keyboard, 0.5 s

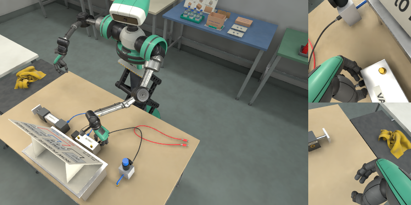R -629 979 1163, 33 90 -27, -94 34 -1, 25, tips 15 27 124, 24 67 125, 6 67 125, -10 40 66, -22 40 59. L -304 1135 667, -34 94 11, -85 -35 39, 23, tips 14 -28 125, 24 -66 126, 6 -66 126, -10 -41 61, -21 -40 55. Base. Camera 1184, 3 74 67, 100 -4 0

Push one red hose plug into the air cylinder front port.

R> x1 L> d21 r43 w18 z2 index 0 -1 0 middle 0 -1 0 ring 0 2 4 little -1 0 3
